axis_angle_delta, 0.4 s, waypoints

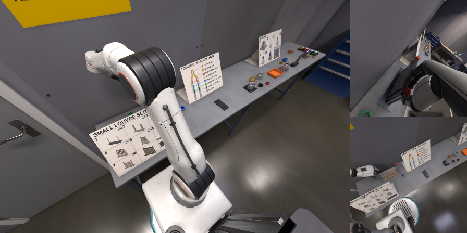R 644 -34 233, 0 0 -100, 1 -100 0, 25, tips 20 43 176, 34 87 178, 9 92 178, -15 61 79, -31 59 72. Base. Head -34 52. Camera 4 115 778, 51 -34 -79, -56 -83 0

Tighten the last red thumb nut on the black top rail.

position: 0.0 0.0 0.0; gripper: 3.5; thumb: 0.1 -0.4 0.0; index: 0.0 0.7 0.0; middle: 0.0 0.3 -0.1; ring: 0.0 -0.3 0.8; little: 0.2 -0.4 1.0
